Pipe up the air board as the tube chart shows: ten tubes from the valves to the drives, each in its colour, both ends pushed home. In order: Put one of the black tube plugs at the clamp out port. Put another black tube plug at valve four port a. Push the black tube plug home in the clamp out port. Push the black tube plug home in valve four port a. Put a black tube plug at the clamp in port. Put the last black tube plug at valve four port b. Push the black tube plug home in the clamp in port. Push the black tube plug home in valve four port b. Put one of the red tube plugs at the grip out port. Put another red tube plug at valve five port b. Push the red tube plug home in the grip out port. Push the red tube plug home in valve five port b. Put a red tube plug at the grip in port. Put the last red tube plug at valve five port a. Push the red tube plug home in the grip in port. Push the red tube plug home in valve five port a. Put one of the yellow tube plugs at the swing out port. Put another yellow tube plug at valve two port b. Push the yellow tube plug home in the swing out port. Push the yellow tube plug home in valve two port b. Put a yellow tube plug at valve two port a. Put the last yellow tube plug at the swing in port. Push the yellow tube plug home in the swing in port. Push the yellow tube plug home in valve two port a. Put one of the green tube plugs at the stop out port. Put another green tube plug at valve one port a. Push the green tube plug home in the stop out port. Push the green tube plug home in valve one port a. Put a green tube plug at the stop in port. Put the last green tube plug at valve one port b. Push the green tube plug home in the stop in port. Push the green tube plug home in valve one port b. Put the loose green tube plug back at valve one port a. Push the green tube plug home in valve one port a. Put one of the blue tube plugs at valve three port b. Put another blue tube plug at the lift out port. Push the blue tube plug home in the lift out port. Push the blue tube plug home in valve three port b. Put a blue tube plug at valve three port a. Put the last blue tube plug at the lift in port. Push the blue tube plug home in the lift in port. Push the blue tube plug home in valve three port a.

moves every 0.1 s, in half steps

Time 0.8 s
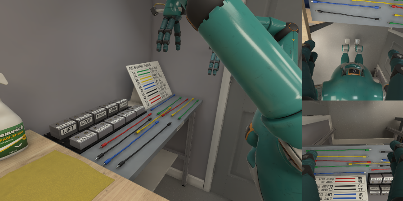C518 R583525471499600500454500411126t500425646i512574647m488574647e657480467 L518497409499600500546500589126t500575645i512426647m488426647e530477345

R502458499e505444479 L502456499e512456499
R502458499e504442481 L502458499e514456500
R502458499e504442481 L502458499e514458500
R503456501e504442481 L502458499e516458502
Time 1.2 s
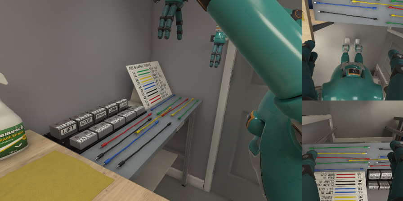C518 R584515471499600501454500411126t500425646i512574647m488574647e658467463 L519487409499600501546500589126t500575645i512426647m488426647e534468345

R503458501501500502500e503444483 L500458500e519458504
R500462500e502448489 L498462501e522460504
R498464501500500500500e498452494 L497466502e524464508
R496474505499500498500e493456497 L495478503e526468509
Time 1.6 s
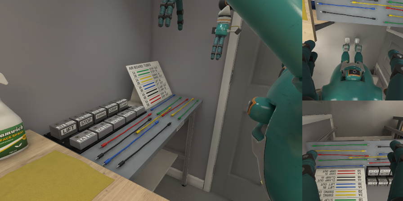C518 R584508470499600501454500411126t500425646i512574647m488574647e658456460 L518480409499600501546500589126t500575645i512426647m488426647e539459347

R495492506498500497500e490464500 L492494506499500498500e524478510
R495504503e489484502 L489508505498500497500
R496506501 L492510503
hold
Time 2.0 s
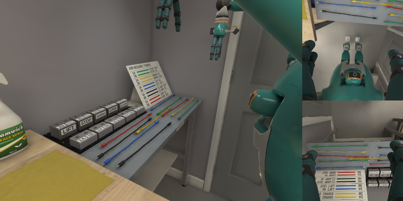C518 R582508471501600500454500411126t500425646i512574647m488574647e656451460 L516481410501600499546500589126t500575645i512426647m488426647e541457349

hold
hold
E500520
hold
